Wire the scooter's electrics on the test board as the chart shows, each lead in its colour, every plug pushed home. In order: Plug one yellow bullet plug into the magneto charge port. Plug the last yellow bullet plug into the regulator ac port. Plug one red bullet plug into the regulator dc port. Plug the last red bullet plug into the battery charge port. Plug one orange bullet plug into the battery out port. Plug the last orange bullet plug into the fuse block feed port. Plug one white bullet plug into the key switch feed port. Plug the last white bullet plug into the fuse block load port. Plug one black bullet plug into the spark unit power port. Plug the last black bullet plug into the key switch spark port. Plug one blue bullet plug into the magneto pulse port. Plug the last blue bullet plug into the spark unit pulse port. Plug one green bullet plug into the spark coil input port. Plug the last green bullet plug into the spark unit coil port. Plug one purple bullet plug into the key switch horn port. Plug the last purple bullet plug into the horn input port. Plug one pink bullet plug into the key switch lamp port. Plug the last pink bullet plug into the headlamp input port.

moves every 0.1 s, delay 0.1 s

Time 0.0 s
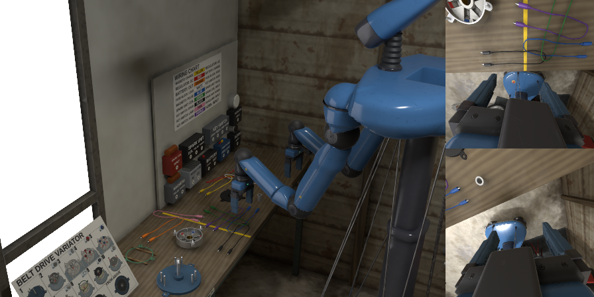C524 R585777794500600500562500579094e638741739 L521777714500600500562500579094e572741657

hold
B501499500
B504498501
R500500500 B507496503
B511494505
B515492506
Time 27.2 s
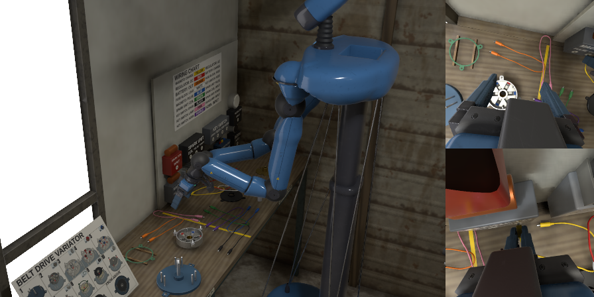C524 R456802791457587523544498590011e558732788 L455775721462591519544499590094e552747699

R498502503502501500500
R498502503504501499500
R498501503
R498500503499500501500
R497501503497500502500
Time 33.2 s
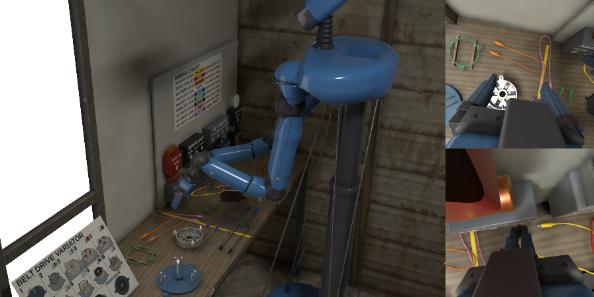C524 R456803791456587523544499590011e557731787 L455775721462591519544499590094e552747699

hold
R497500503501500500500
hold
R497499502
hold
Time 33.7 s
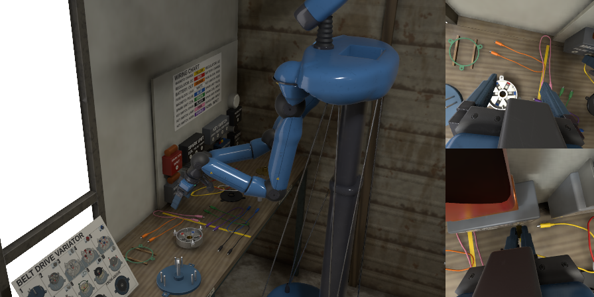C524 R456803791458587525544496590011e557731787 L455775721462591519544499590094e552747699

R497499501499500501500
R496498501497500502500
R496497501
R497497501501500501500
R497496501503500500500
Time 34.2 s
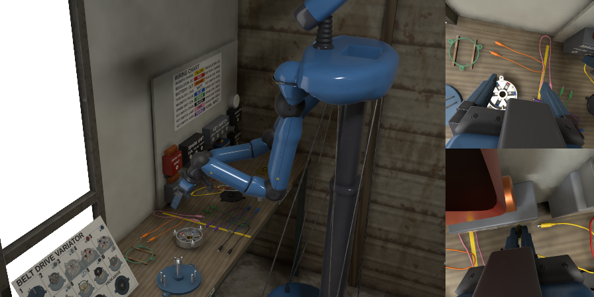C524 R456803791457588522544498590011e557731788 L455775721462591519544499590094e552747699

R496495502503500500500
R496495502501500502500
R497496502498500504500
hold
R497498503500501501500
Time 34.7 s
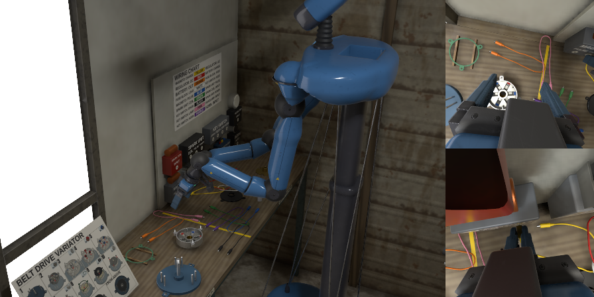C524 R455802791457587522543499590011e558732788 L455775721462591519544499590094e552747699

R498499504503501500500
R497499504504500500500
R497499503502500500500
R497500502
R497500502500501501500
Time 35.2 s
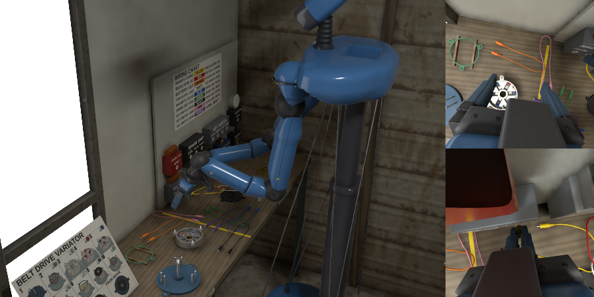C524 R455802791458587525544496590011e557731787 L455775721462591519544499590094e552747699

hold
R497500503
R497501503499500501500
R498502504497500502500
R498503504497500503500
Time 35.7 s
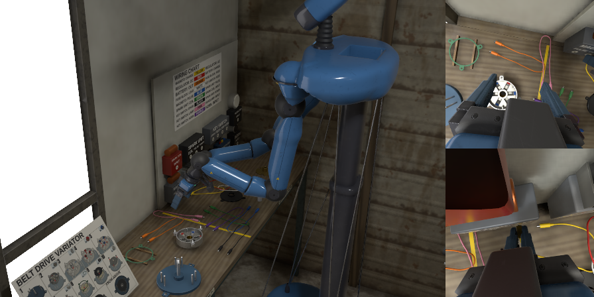C524 R455802791457587523544498590011e558731788 L455775721462591519544499590094e552747699

R498504504500501501500
hold
hold
R499501502
R500502503501500500500
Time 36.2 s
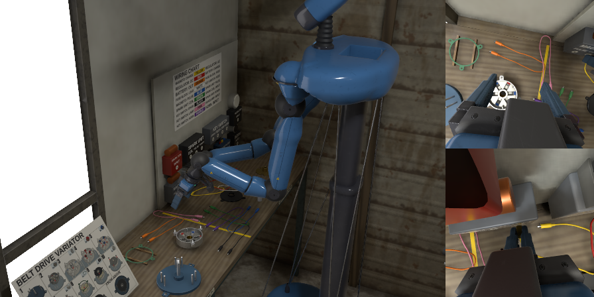C524 R455803791456587522544499590011e558732788 L455775721462591519544499590094e552747699

hold
R501502503
R501502502
R502502502
hold
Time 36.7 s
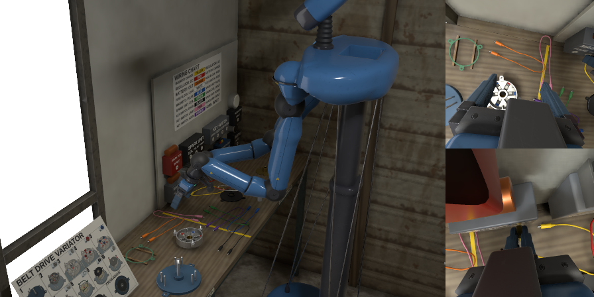C524 R455803791455587522543499590011e558732788 L455775721462591519544499590094e552747699

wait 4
R502502501
hold
hold
R503501500
hold
hold
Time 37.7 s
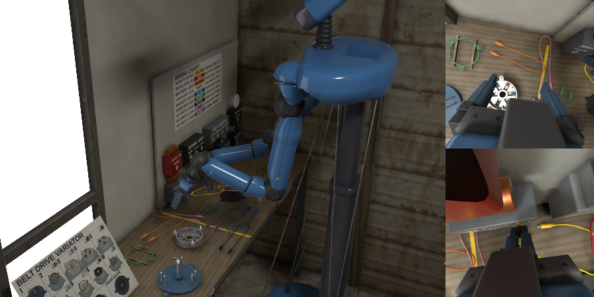C524 R455803791455587523544499590011e559732788 L454775721462591519544499590094e552747699

hold
hold
hold
R501499500500500500500
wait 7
R501499500500500500515
hold
hold
hold
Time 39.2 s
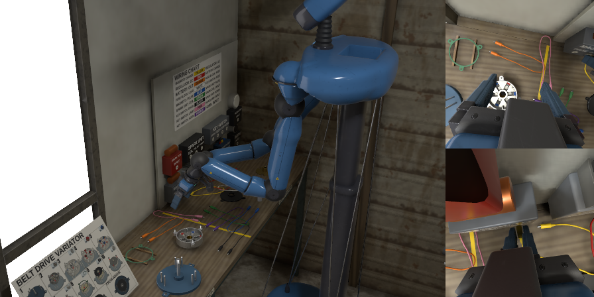C524 R455803791455587522543499590026e559732788 L455775721462591519544499590094e552747699

R500500500
hold
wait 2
R506494497500501499500
R512488495500500499500
R518485498501495501500
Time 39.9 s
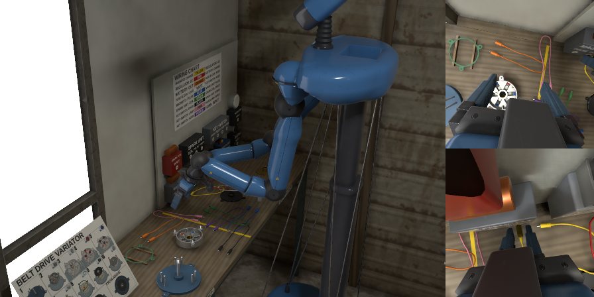C524 R457801790456587523544499590026e562734788 L454775721462591519544499590094e552747699

R522485504501491503500
R521488511501487505500
R518492517501484505500
R515495520501484505500
R513497520501484505500
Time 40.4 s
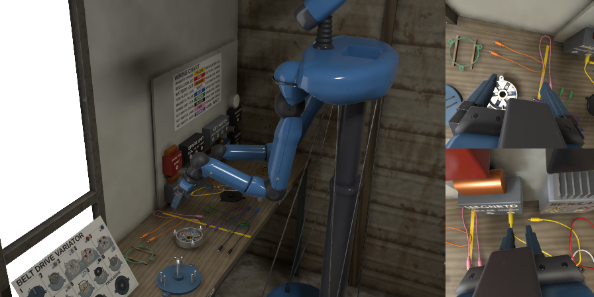C524 R468794795446583513523500597026e580743793 L455775721462591519544499590094e552747699

R512499520501483505500
R511500521501483505500
R511503522500484505500
R511506522499484505500
R509509523499483505500
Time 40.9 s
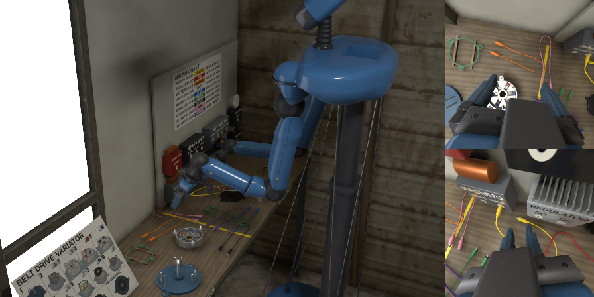C524 R474795807437578495492500600026e590746798 L455775721462591519544499590094e552747699

R507512524500483505500
R506513522500485504500
R505514519499487503500
R503511515499490503500
R502507511500493502500
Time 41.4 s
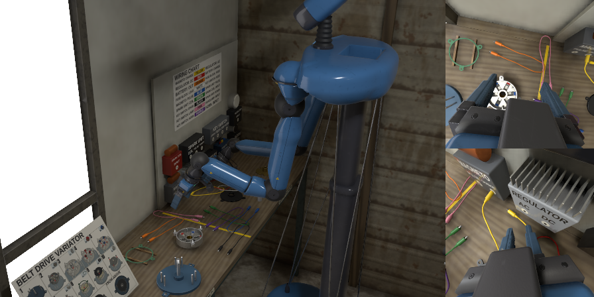C524 R477802819435572475464500593026e587745804 L455775721462591519544499590094e552747699

R502504505
R500501502500499500500
R500500500
hold
R500500499500500500486
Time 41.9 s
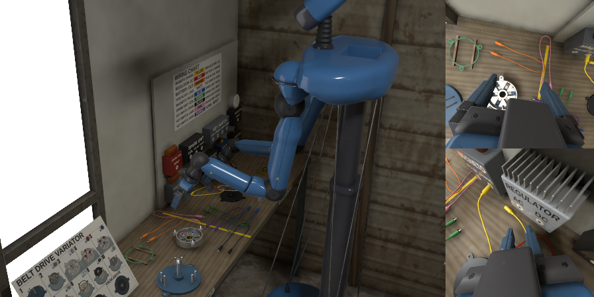C524 R478803821436571472460500591026e586744805 L455775721462591519544499590094e552747699

R497501499
R493503499500499500500
R490506499500498500500
R488508498500498500500
R490511498500498501500
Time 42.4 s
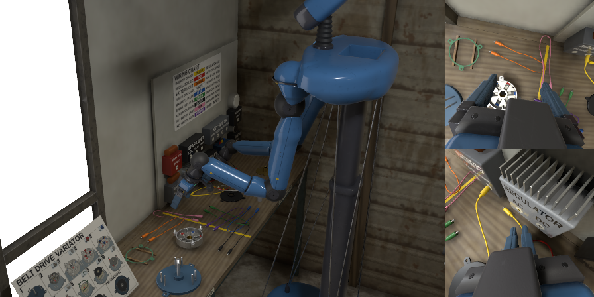C524 R473806820436571470457500590012e581743807 L455775721462591519544499590094e552747699

R494513499
R498512499500500500500
R499508499
hold
hold
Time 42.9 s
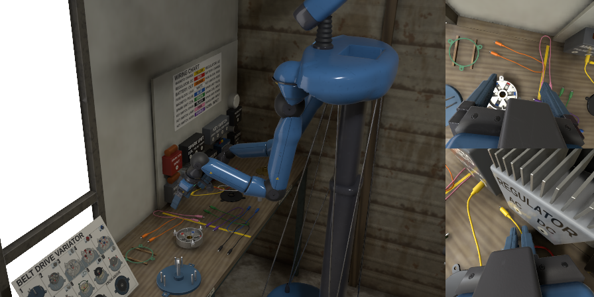C524 R472811820436571470457500590012e578741808 L455775721462591519544499590094e552747699

hold
hold
hold
hold
hold
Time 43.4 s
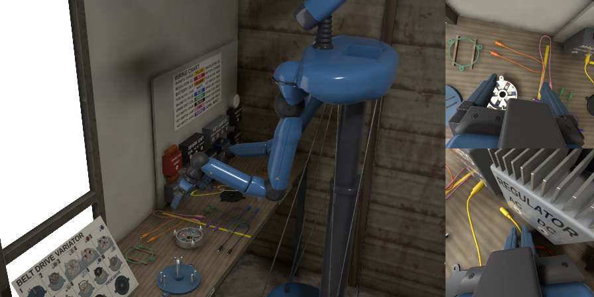C524 R472811820436571470457500590012e578741808 L455775721462591519544499590094e552747699

hold
R500501500
R500501501
hold
R500501500
R500501500
R500500500
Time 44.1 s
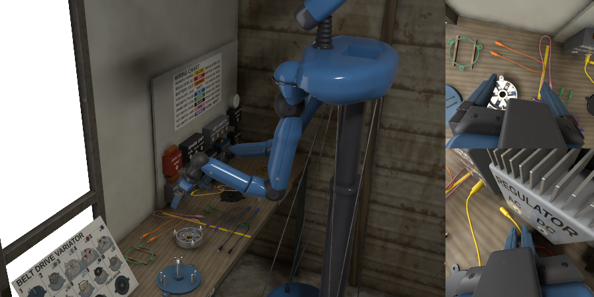C524 R472811820436571470457500590012e577741808 L455775721462591519544499590094e552747699

hold
hold
hold
hold
hold
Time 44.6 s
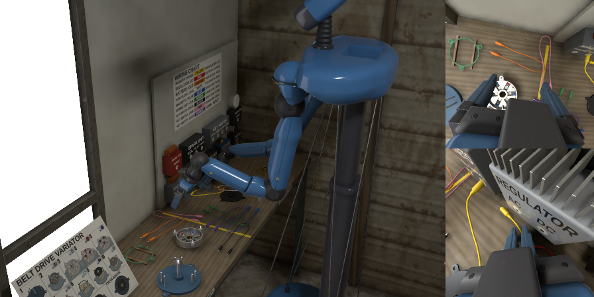C524 R472811820436571470457500590012e577741808 L455775721462591519544499590094e552747699

R500500500500500500488
hold
hold
hold
hold
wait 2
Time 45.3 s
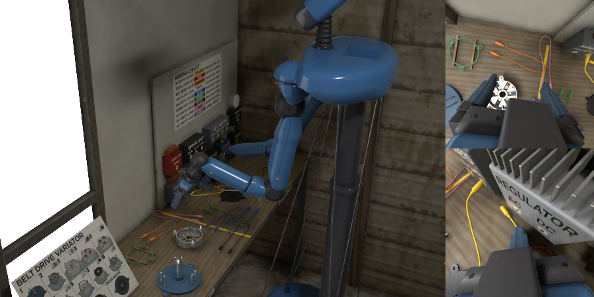C524 R472811820436571470457500590000e578741808 L455775721462591519544499590094e552747699

hold
hold
hold
R500499500
R500498500500500500514
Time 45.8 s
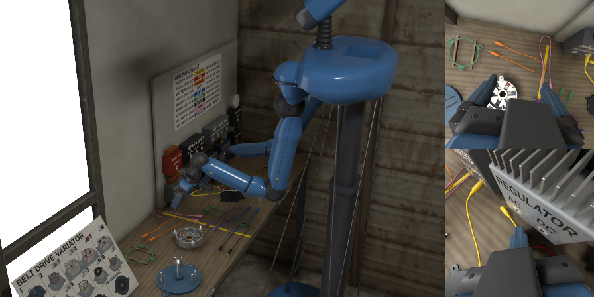C524 R472811820436571470457500590000e578741808 L455775721462591519544499590094e552747699

hold
hold
hold
hold
hold
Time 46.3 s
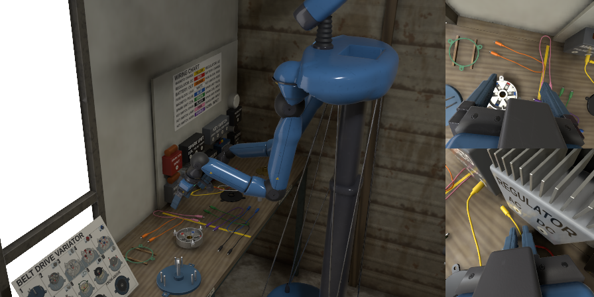C524 R472811820436571470457500590014e578741808 L455775721462591519544499590094e552747699

hold
hold
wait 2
R500500500
R500501500
hold
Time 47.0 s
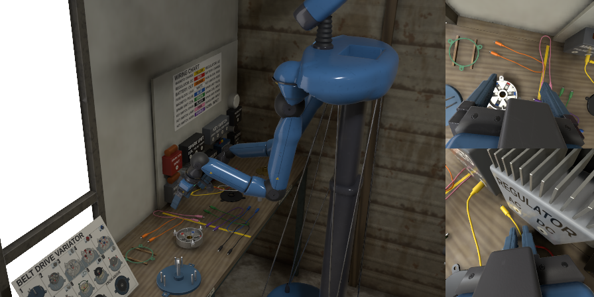C524 R471811820436571470457500590014e578741808 L455775721462591519544499590094e552747699

hold
R500501500
hold
hold
R500500500
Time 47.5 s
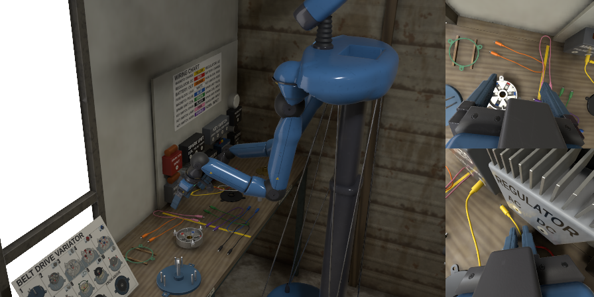C524 R471812820436571470457500590014e577741808 L455775721462591519544499590094e552747699

R500501500
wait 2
R500500500
R501501500
R501501500
hold
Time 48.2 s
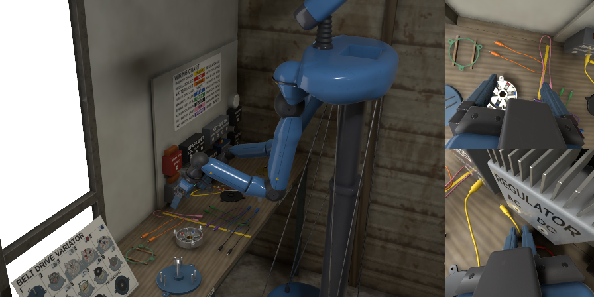C524 R471812820436570470457499590014e577741808 L455775721462591519544499590094e552747699

R500502500
hold
R500500500
hold
hold
hold
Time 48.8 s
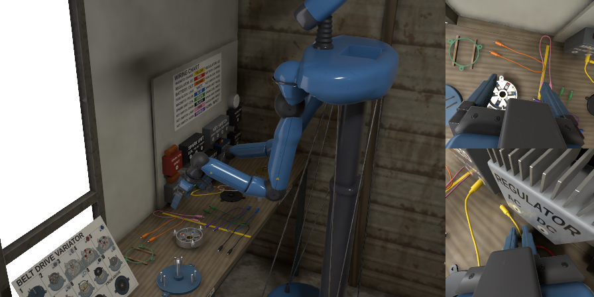C524 R472812820436571469457500590014e577741808 L455775721462591519544499590094e552747699

hold
hold
R500500500500500500486
hold
hold
hold
